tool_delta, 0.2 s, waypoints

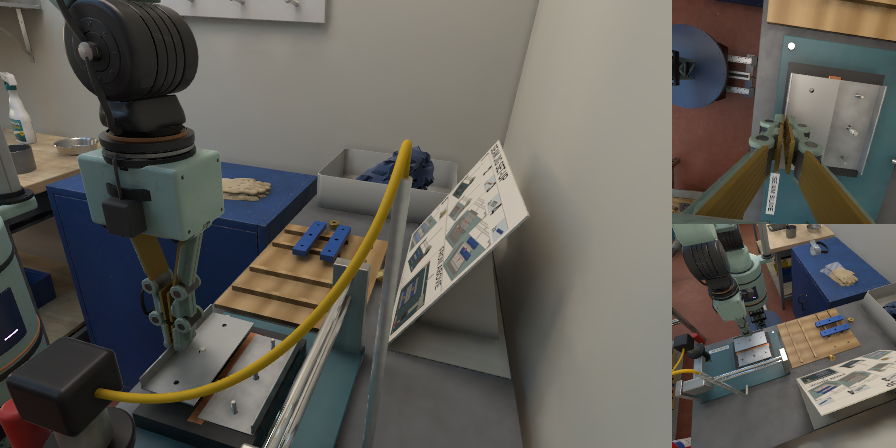R -189 362 402, 0 100 0, 96 0 -28, 2. Camera 439, 2 44 90, 100 -5 0

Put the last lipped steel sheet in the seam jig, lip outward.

R498499506500500500498
